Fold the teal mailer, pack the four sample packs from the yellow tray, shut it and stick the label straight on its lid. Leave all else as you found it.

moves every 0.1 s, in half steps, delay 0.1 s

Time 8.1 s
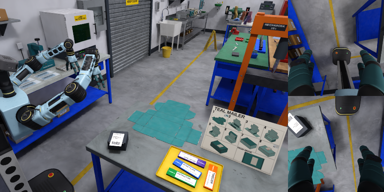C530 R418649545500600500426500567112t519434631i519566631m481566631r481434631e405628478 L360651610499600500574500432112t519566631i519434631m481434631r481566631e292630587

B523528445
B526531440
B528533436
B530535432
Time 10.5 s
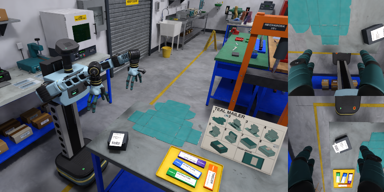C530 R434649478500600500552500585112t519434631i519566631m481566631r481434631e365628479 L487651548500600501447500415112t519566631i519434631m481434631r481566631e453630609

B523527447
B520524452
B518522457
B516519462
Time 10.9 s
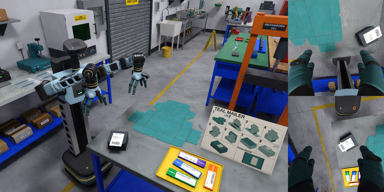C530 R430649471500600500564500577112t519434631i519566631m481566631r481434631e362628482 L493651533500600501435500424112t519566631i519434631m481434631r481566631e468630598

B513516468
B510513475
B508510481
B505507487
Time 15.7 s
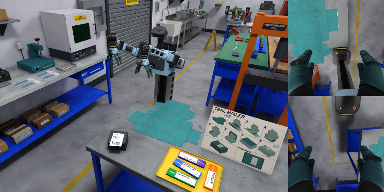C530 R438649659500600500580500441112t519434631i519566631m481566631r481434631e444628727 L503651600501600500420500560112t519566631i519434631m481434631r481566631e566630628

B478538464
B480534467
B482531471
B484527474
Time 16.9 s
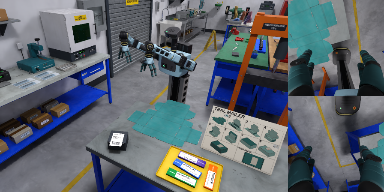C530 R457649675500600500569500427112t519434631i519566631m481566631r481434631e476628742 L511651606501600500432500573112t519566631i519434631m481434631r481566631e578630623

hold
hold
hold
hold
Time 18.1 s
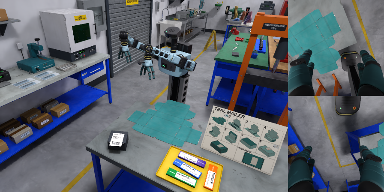C530 R457649676500600500569500427112t519434631i519566631m481566631r481434631e476628742 L507657598499598479452518586112t519566631i519434631m481434631r481566631e579634620

L466534428435580488500e508538477
L460528427424592481500e512542473
L452518432415602471500e514546474
L444504445405610461500e518550472
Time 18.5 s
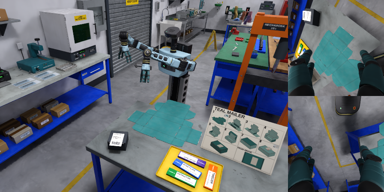C530 R457649676500600500569500427112t519434631i519566631m481566631r481434631e476628742 L502662587491586450492550586112t519566631i519434631m481434631r481566631e580638617

L434490466392616453500e523556471
L427472491379620445500e523562471
L420454524363620441500e528560472
L418432561350614445500e534560473
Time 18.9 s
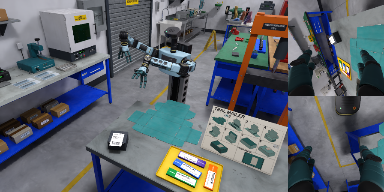C530 R457649676500600500569500427112t519434631i519566631m481566631r481434631e476628742 L491660581465550421553580528112t519566631i519434631m481434631r481566631e584647613

L421410593340606458500e540562474
L428390619338598478500e542560476
L443388627351592498500e546550479
L460404617372588507500e545538481
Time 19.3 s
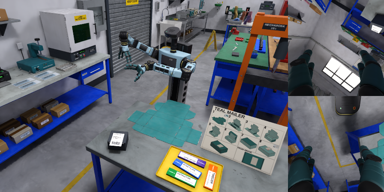C530 R457649676500600500569500427112t519434631i519566631m481566631r481434631e476628742 L477645595425495435557545431112t519566631i519434631m481434631r481566631e589656609

Re500502498 L477438600394584504500e547532485
Re498502498 L492478580412580495500e544526486
L505524559422574478500
L519570537429566461500
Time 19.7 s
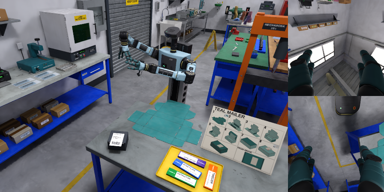C530 R457649676500600500569500427112t519434631i519566631m481566631r481434631e476628742 L472635611406469488515493401112t519566631i519434631m481434631r481566631e597661606

L533610511433556446500e537522493
L549642483437546432500e539520494
L568666454441534418500e535516495
L590680425449524409500e533510495
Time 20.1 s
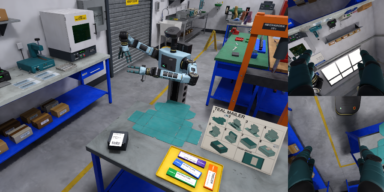C530 R457649676500600500569500427112t519434631i519566631m481566631r481434631e476628742 L478657612404508526473456414112t519566631i519434631m481434631r481566631e606664604

L612680403456512402500e531506497
L632670386462502399500e529506498
L650652379466494400500e524508500
L664632377472486403500e520506499
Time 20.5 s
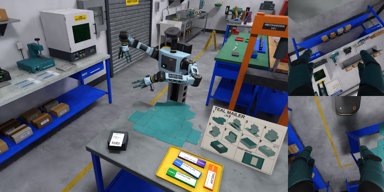C530 R457649676500600500569500427112t519434631i519566631m481566631r481434631e476628742 L498686595424562522446460426112t519566631i519434631m481434631r481566631e612666604

L671610384478480406500e518506501
L674586395483476412500e518504501
L667562410488476419500e512500500
L655544424491474428500e508498499
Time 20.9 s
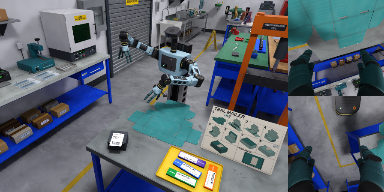C530 R457649675500600500569500427112t519434631i519566631m481566631r481434631e476628742 L526702577461592508439481423112t519566631i519434631m481434631r481566631e616667604

L638528440491476436500e508500501
L618516455494478447500e504502501
L596508468496482457500
L572504478497486469500
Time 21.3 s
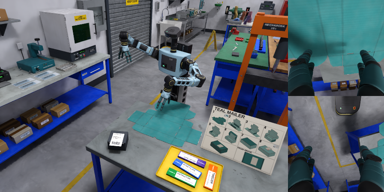C530 R457649675500600500569500427112t519434631i519566631m481566631r481434631e476628742 L546706569488599502445495417112t519566631i519434631m481434631r481566631e618667604

L546500489497490479500
hold
hold
hold
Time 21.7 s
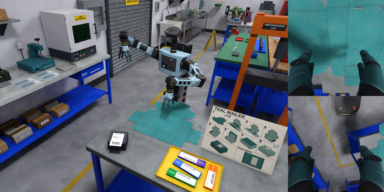C530 R457649675500600500569500427112t519434631i519566631m481566631r481434631e476628742 L553706567499600500449500414112t519566631i519434631m481434631r481566631e619667604

hold
hold
hold
L502498502
L501496504
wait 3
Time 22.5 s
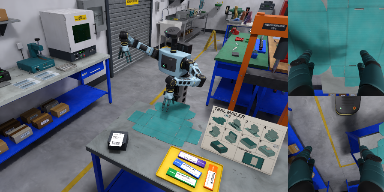C530 R457649675500600500569500427112t519434631i519566631m481566631r481434631e476628742 L553706567500600500449500414112t519566631i519434631m481434631r481566631e619666604

hold
R502506502502500500500
R500522498506500503500
R499548492511498506500
R500578486517498509500e488538474
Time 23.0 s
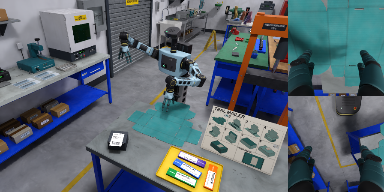C530 R457652675499600502569503427112t519434631i519566631m481566631r481434631e476629741 L553706567500600500449500414112t519566631i519434631m481434631r481566631e619666604

R503610482525496512500
R509640481530492515500
R517668480534486519500e485582453
R525684471528478526500e487596452
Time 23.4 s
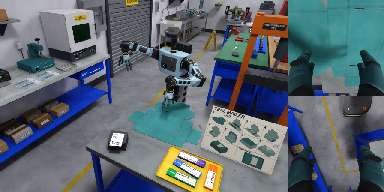C530 R458674672490598518571520432112t519434631i519566631m481566631r481434631e473638736 L553706567500600500449500414112t519566631i519434631m481434631r481566631e619666604

R518668448508468540500e490598458
R507628416484456552500e497584465
R503582383463444561500e502572470
R515544357448434565500e506566473
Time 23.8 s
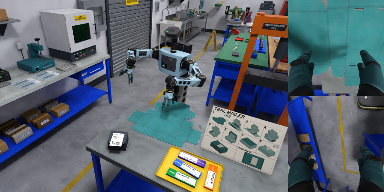C530 R459696662466593516575537445112t519434631i519566631m481566631r481434631e472650730 L553706567500600500449500414112t519566631i519434631m481434631r481566631e619666604

R540510338438424565500e508568477 Le492502499
R572478329429414566500e509570481 Le492502499
R600440333423408569500e511568483
R621406342416404572500e509564491
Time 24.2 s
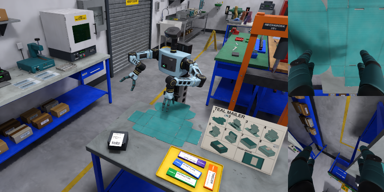C530 R467697630438567459578552466112t519434631i519566631m481566631r481434631e474664725 L553706567500600500449500414112t519566631i519434631m481434631r481566631e619667604

R641380357409400569500e506562503
R665370383405392565500e504568513
R691374424412386564500e505574521
R717392472421384567500e506576525
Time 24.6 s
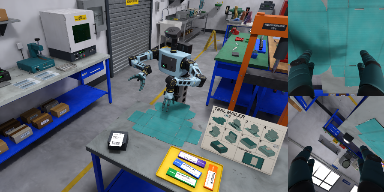C530 R493676607464512407572567480112t519434631i519566631m481566631r481434631e475674725 L553706567500600500449500414112t519566631i519434631m481434631r481566631e619666604

R730422518432386573500e510578528
R730462557446392579500
R714506583457400585500
R676552591471412583500
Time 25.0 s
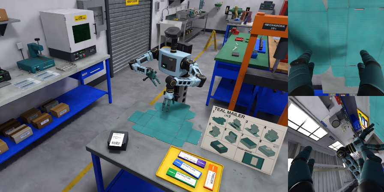C530 R528665611519479404551585491112t519434631i519566631m481566631r481434631e476683728 L553706567500600500449500414112t519566631i519434631m481434631r481566631e619666604

R625594585489428575500e522578540
R576622574504442565500e524574542
R539640562517456559500e526568542
R516644555525464552500e527562538
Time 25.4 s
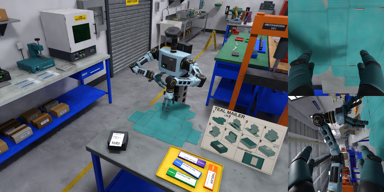C530 R550683626564493424511599501112t519434631i519566631m481566631r481434631e480696736 L553706567500600500449500414112t519566631i519434631m481434631r481566631e619666604

R501638551527472547500e523550536
R491626547526480540500e518538529
R488606541525484534500e515528524
R487584534520488527500e511520518
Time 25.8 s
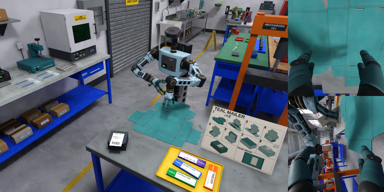C530 R551703633572518433488598513112t519434631i519566631m481566631r481434631e482703740 L553706567500600500449500414112t519566631i519434631m481434631r481566631e619666604

R488558525515492520500e506512511
R494534515
hold
hold
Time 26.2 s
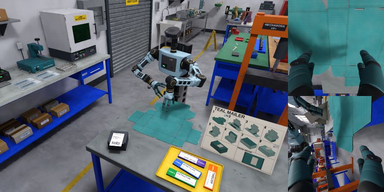C530 R549713637572531438477595520112t519434631i519566631m481566631r481434631e484706743 L553706567500600500449500414112t519566631i519434631m481434631r481566631e619667604

R499500504
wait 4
R501498504
R501496504
hold
R499498504
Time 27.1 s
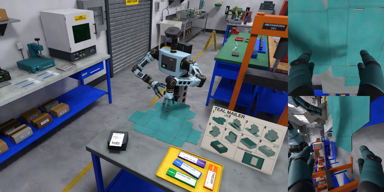C530 R549713637572531438477595520112t519434631i519566631m481566631r481434631e484705743 L553706567500600500449500414112t519566631i519434631m481434631r481566631e619667604

hold
hold
hold
R507524497493500491500t500506500i500494500m500494500r500506500 L501520504
R511552492484500483500t500512500i500488500m500488500r500512500 L501536504
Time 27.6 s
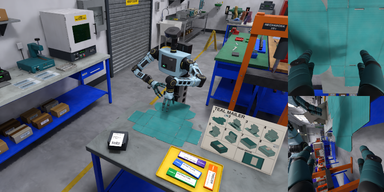C530 R549714637573530438478595520112t519435631i519565631m481565631r481435631e484706744 L553707567500600500449500414112t519566631i519434631m481434631r481566631e619667604

R516576488479500477500t500512500m500488500r500512500 L501536504
R518586487476502474500t500511500i500489500m500489500r500511500
R516588486476502472500t500511500i500489500m500489500r500511500 L500506502
R516584486478502474500t500511500i500489500m500489500r500511500
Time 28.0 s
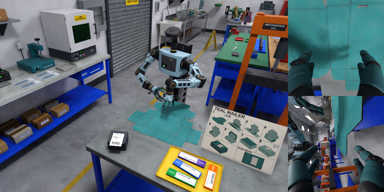C530 R552727634576511436492599508084t519451631i519551631m481551632r481449632e498718746 L553712567500600500449500414112t519566631i519434631m481434631r481566631e620668604

R511560492485502482500t500511500i500489500m500489500r500511500
R507532497491502491500t500511500i500489500m500489500r500511500
Rt500511500i500489500m500489500r500511500
Rt500511500i500489500m500489500r500511500
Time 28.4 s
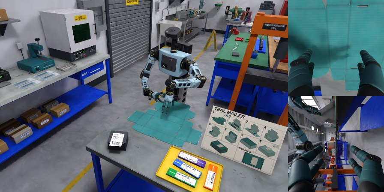C530 R553734633576501435500600501057t519465631i519538632m481538632r481462632e507723745 L553712567500600500449500414112t519566631i519434631m481434631r481566631e620668604

Rt500505500i500490500m500490500r500510500
Rt500504500i500495500m500495500r500505500
Rt500503499i500498499m500498499r500502499
R511500494t500510498i500488497m500488497r500512497
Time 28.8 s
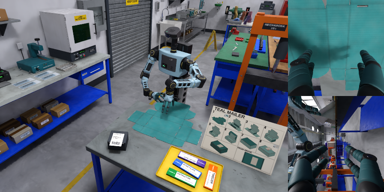C530 R553734633576501435500600501043t519471631i519530631m481530631r481470631e507723745 L553712567500600500449500414112t519566631i519434631m481434631r481566631e620668604

R529500480t500501500i500498500m500498500r500502500
R547498467
R557496460m500504501r500496501
R550496465t500498500i500502500
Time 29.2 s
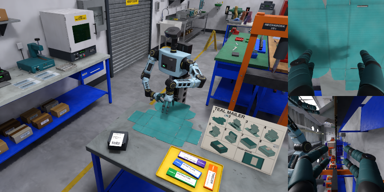C530 R559734628576501435500600501038t519473631i519527631m481527631r481473631e511723740 L553712567500600500449500414112t519566631i519434631m481434631r481566631e620668604

hold
R513498494
hold
hold
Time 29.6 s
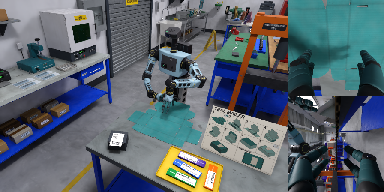C530 R563734626576501435500600501039t519472631i519528631m481528631r481472631e513723737 L553712567500600500449500414112t519566631i519434631m481434631r481566631e620668604

hold
Rt500505500i500495500m500495500r500505500
R500498502
Rt500505500m500495500r500505500
Rt500505500i500495500m500495500r500505500
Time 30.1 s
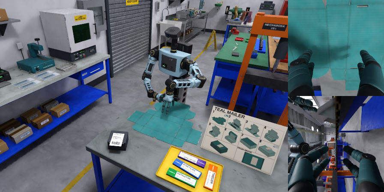C530 R563734626576501435500600501032t519476631i519524631m481524631r481476631e513723737 L553712567500600500449500414112t519566631i519434631m481434631r481566631e620668604

Rt500505500i500495500m500495500r500505500
Rt500505500m500495500r500505500
Rt500505500i500495500m500495500r500505500
Rt500505500i500495500m500495500r500505500
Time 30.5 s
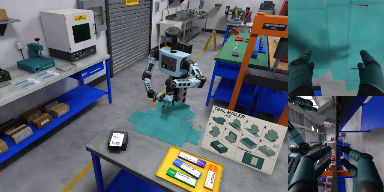C530 R563734626576501435500600501022t519482631i519520631m481519631r481481631e513723737 L553712567500600500449500414112t519566631i519434631m481434631r481566631e620668604

Rt500505500m500495500r500505500
Rt500505500i500495500m500495500r500505500
Rt500505500i500495500m500495500r500505500
Rt500505500m500495500r500505500
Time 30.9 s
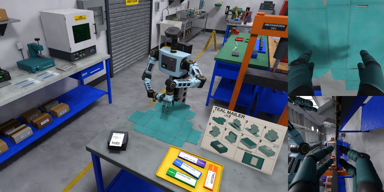C530 R563734626576501435500600501011t519488631i519515631m481514631r481486631e513723737 L553712567500600500449500414112t519566631i519434631m481434631r481566631e620668604

Rt500505500i500495500m500495500r500505500
Rt500505500i500495500m500495500r500505500
R497498506t500504500m500499500r500505500
R482498528500502500500t500501499i500499499m500497499r500502499
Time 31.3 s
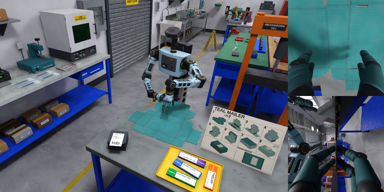C530 R563734626576501435500600501000t519493632i519510631m481509632r481492631e513723737 L553712567500600500449500414112t519566631i519434631m481434631r481566631e620668604

R464500553500504500500t500513493i500481490m500480489r500518490
R451498572t500523485i500466476m500464475r500532476
R448498579498504498500t500530478i500458464m500457463r500540465
R446498579498504498500t500529479i500460465m500459464r500539466
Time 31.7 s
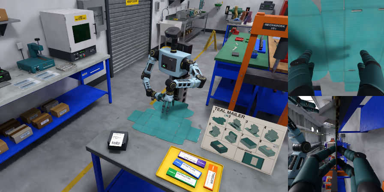C530 R559734632575501433499600501000t519495630i519508630m481508631r481495630e509724744 L553712567500600500449500414112t519566631i519434631m481434631r481566631e620668604

R446502579498506500500
R446502579t500528480
R445502581500504500500 L502502502
R447500581500504498500 L502524502
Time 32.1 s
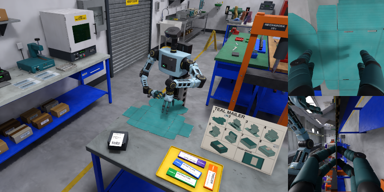C530 R548734646573501431499600501000t519495630i519507630m481507630r481495630e504723762 L553712567500600500449500414112t519566631i519434631m481434631r481566631e620668604

R447500581498506498500 L502550502
R448502579 L502570502
R448502575498504500500 L503574505
R463502555 L501552504
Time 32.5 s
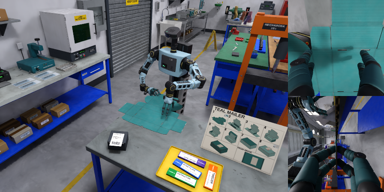C530 R540735657571501429499600501000t519495630i519507630m481507630r481495630e503720772 L554718567500600501449500414112t519566631i519434631m481434631r481566631e620671604

L501526504
hold
R497500504
hold
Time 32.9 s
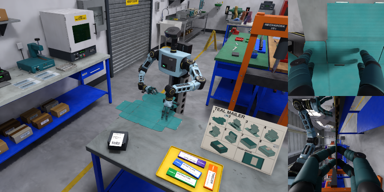C530 R536735664570501429499600501000t519495630i519507630m481507630r481495630e502718778 L554725567500600500449500414112t519566631i519434631m481434631r481566631e621673605

hold
hold
L499512504
R500498502505502497500 L497526504
R500488500531502480500 L499536504
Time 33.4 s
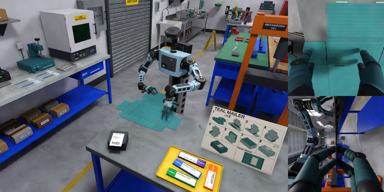C530 R535735664570501429499600500000t519495630i519507630m481507630r481495630e502718778 L554726567500600500449500414112t519566631i519434631m481434631r481566631e621673605

R498478500560502464500 L499536504
R497470495582500450500 L501526504
R493470493593500445500
R490472486598500442500i500461466r500537468
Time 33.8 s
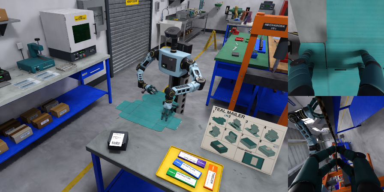C530 R535731663572512431522590538000t518494630i519506630m481508631r481496630e492712776 L553730568500600500449500414112t519567631i519434631m481434631r481567631e620675605

R486474484600500442500
R485478480600502442500
R483482477600502442500
R483488475600500442500
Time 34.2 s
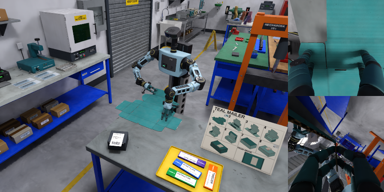C530 R533727660577524441545545577000t518494630i519506630m481508631r481496630e482704767 L553730568500600500449500414112t519567631i519434631m481434631r481567631e620675605

R484492473600500442500
R484496473597500444500 Lt500499501r500499501
R485500476593500447500
R490500484566500461500 Li500501501m500501501r500498501
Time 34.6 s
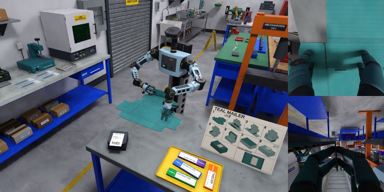C530 R530727655586526456549484586000t518494630i519506630m481508631r481496630e478700755 L553730568500600500449500414112t519566631i519433631m481433631r481567631e620675605

R495500495533500483500 Lt500499500
R505498509486500510500
R511498520447500532500 Lt500499500m500502501r500499500
R514498526422500547500 Li500502501
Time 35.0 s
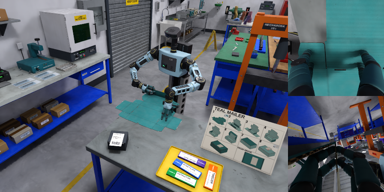C530 R530727655587526458548475584000t518494630i519506630m481508631r481496630e478700753 L553730567499600500449500414112t519566631i519433631m481433631r481566631e620675605

R516500529409500553500
R516504529405500556500 Li500503500m500503500
R516502527409500557500
R518470515443496556500
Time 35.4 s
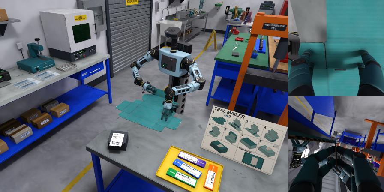C530 R533727660578525442545541579000t518494630i519506630m481507630r481496630e481703767 L553730568500600500449500414112t519566631i519434631m481434631r481567631e620675605

R520432501482496554500
R526402488513496550500 Li500502501m500502501
R532394478525498550500 Lr500498501
R538392473529500551500
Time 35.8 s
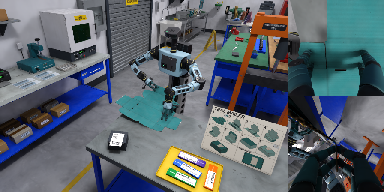C530 R537715659570545444528555579000t518495630i519507630m481507630r481496630e473692762 L553730568500600500449500414112t519567631i519434630m481433630r481567631e620675605

R545394468530502553500 Lm500503502
R554398466530502553500 Li500503502
R562404463530502553500 Lt500498501r500497501
R569412458530502553500
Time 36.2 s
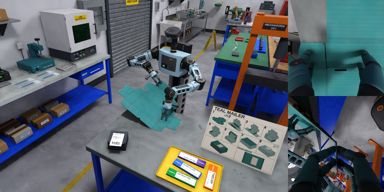C530 R543700655555568452515549586000t518495630i519507630m481507630r481496630e469681746 L553730568500600501449500414112t519567631i519434631m481433631r481567631e620675605

R576420455530502553500
R582430450530502553500
R582442450529502551500
R562462465521502537500 Lt500498500m500504502
